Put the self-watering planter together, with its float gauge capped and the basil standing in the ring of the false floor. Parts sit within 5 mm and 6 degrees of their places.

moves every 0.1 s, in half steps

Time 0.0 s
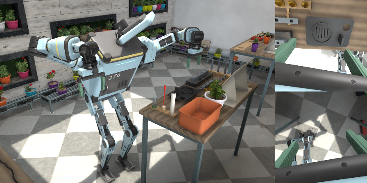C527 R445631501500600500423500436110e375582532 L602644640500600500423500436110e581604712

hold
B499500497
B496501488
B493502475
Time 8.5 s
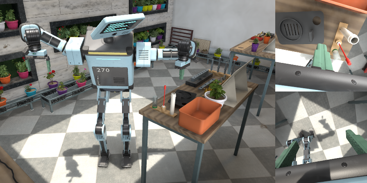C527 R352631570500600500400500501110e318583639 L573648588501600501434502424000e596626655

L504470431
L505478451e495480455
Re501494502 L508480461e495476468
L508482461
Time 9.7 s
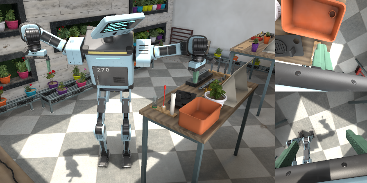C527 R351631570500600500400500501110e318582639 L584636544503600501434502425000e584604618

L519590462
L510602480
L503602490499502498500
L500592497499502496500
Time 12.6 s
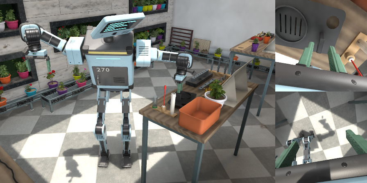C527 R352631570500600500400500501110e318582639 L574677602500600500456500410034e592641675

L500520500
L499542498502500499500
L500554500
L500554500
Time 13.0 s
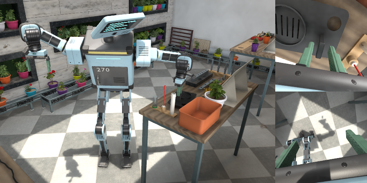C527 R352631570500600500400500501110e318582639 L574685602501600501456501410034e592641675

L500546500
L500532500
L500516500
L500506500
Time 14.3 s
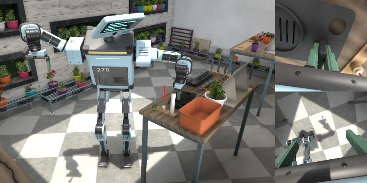C527 R352631570500600500400500501110e318582639 L574692602500600500456500410014e592642676

L502458499
L500466500
hold
hold
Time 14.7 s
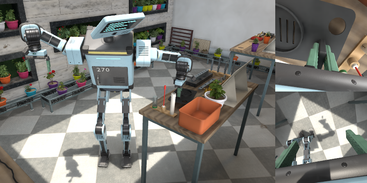C527 R352631570500600500400500501110e318582639 L574686602500600500456500410014e592642676

hold
L500470500500502500500
L497440500502504499500e507488489
L493416495502504499500e511478471
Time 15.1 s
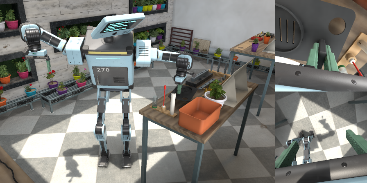C527 R352631570500600500400500501110e318582639 L574678601501600500454501411014e592641675

L492402486502506499500
L493396475502508499500
L492402463502508499500
L490418445502506499500
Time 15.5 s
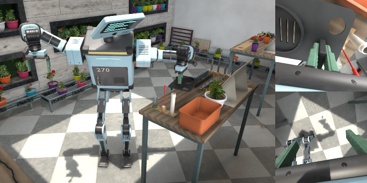C527 R352631570500600500400500501110e318582639 L572656595501600501450501414014e595635663

L486432424499506498500
L488446410499508498500
L493458404502506499500
L503464401502506499500
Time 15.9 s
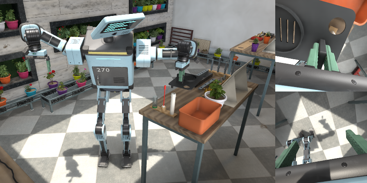C527 R352631570500600500400500501110e318582639 L570645575501600502446502416014e595621643

L513466400499506498500
L525464402498506497500
L536466406499506498500
L548472409499508498500
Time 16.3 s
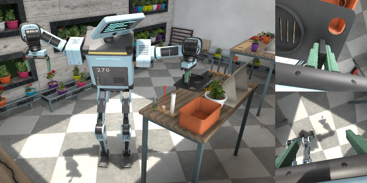C527 R352631570500600500400500501110e318582639 L576638554501600501441502419014e589610627

L553486412500508497500
L548526429499508496500
L538566448499508496500
L527592469500508497500
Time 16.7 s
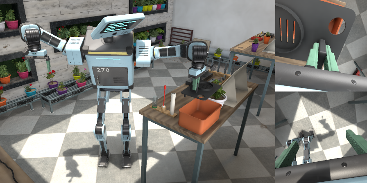C527 R352631570500600500400500501110e318582639 L585646540503600501436503423014e583607615

L513600485499506498500
L508596497499504496500
L504584502499504496500
L502564503499502496500
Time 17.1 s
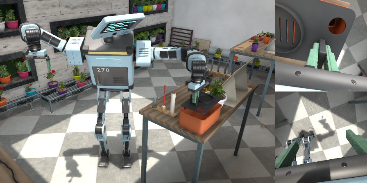C527 R352631570500600500400500501110e318582639 L586665539505600500434503425014e585613616

L501548502501500494500
L501526502
hold
hold
L498498501
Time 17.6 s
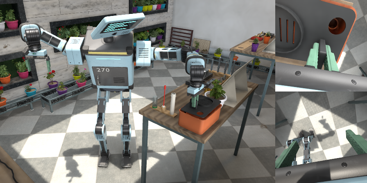C527 R352631570500600500400500501110e318582639 L586670539507600500434505425014e586615616

L500500500
L503504500
L504510502499502498500
L504512502e504512502
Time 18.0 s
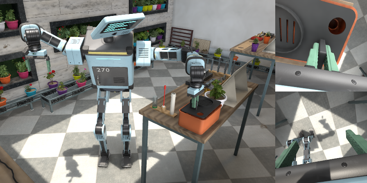C527 R352631570500600500400500501110e318582639 L587672539508600499433505426014e586616617

L501512502
L493506501
L487502500
L492504499501498502500
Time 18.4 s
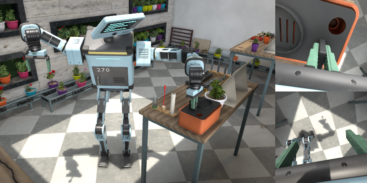C527 R352631570500600500400500501110e318582639 L585673539508600499433505426014e586617617

L499510498502498506500
L502514499502500509500
L503516500500500510500
L503510500
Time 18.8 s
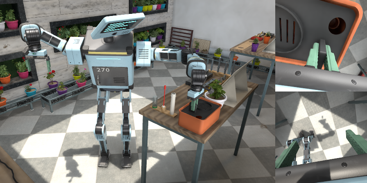C527 R352631570500600500400500501110e318582639 L586677539501600500434501425014e586618616

hold
hold
L500516500
L501534502
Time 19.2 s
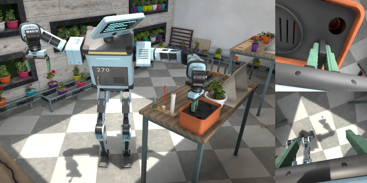C527 R352631570500600500400500501110e318582639 L586679539501600500434501425014e586619616

L501544502
L500542500
L500536500
L500530500
